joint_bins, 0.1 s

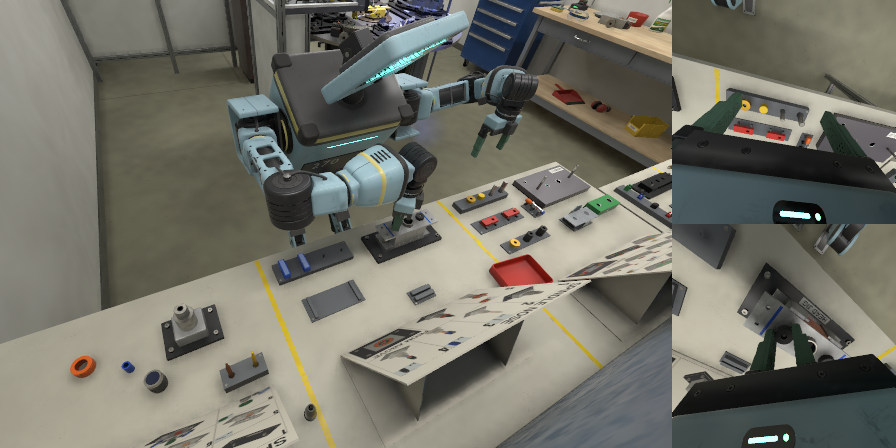R joints 131 11 -88 104 -79 92 -136, 407 25 93, 0 0 -100, -77 64 0, 23. L joints 130 98 -70 128 109 -114 35, 300 454 161, 0 -1 -100, -1 100 -1, 110. Torso joints 357. Base. Camera 844 -456 734, -57 37 -73, 46 88 8

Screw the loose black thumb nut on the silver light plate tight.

130 128 126 128 129 126 172 34 128 128 128 128 128 128 128 255 128 128 128 128
